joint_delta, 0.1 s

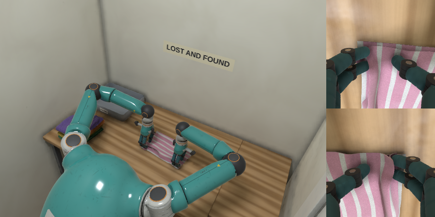R joints 123 62 -84 115 98 -83 -101, 461 -109 819, 0 -1 -100, -100 1 0, 29, tips 0 -24 146, 12 23 147, -12 23 147. L joints 127 62 -89 114 -80 79 77, 463 108 820, 0 1 -100, 100 -1 0, 30, tips 0 24 145, 12 -23 146, -12 -23 146. Torso joints 329. Base. Camera -332 -502 1885, 65 42 -63, 57 -82 4

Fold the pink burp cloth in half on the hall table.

R498500499500497502501501t500500500i500500500m500500501 L498499499500497498501500t500500500i500499501m500500500 B500500500
